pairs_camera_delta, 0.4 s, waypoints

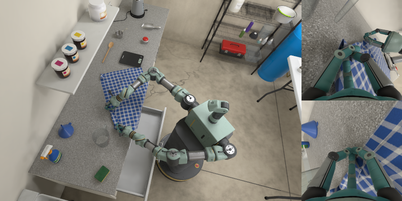R -367 59 1555, -74 49 47, 62 21 76, 0, tips 0 -7 149, 7 3 149, -6 4 148. L -265 200 1488, -79 -38 48, -4 -75 -66, 16, tips 0 -10 140, 3 17 141, 21 -7 136. Camera 2348, 10 -50 -86

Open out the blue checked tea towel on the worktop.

R: position x=+2 y=+0 z=+0 rotation rx=-0.2 ry=-0.6 rz=-0.7 grip=+17 thumb thumb_x=+0 thumb_y=-12 thumb_z=-2 index index_x=+11 index_y=+8 index_z=-2 middle middle_x=-12 middle_y=+7 middle_z=-1 | L: position x=+0 y=+0 z=+0 rotation rx=-0.4 ry=-0.2 rz=+0.0 grip=+29 thumb thumb_x=+0 thumb_y=-13 thumb_z=-12 index index_x=-34 index_y=+0 index_z=-27 middle middle_x=+9 middle_y=+24 middle_z=-18
